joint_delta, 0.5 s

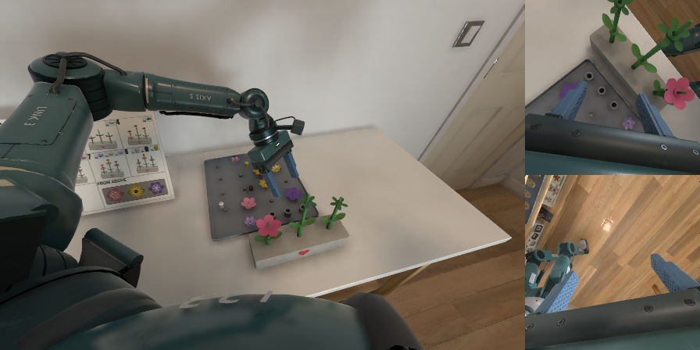R joints 121 1 82 108 59 87 70, 230 -542 1148, 0 0 -100, 0 -100 0, 110. L joints 99 48 -110 98 -58 60 -64, 458 142 976, -10 -49 -86, -98 19 0, 74. Torso joints 425. Base. Head 26 44. Camera 103 36 1357, 65 31 -70, 44 -90 0

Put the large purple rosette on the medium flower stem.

R500500500500500500500500 L403399487323467372607497 B500500500 E500500
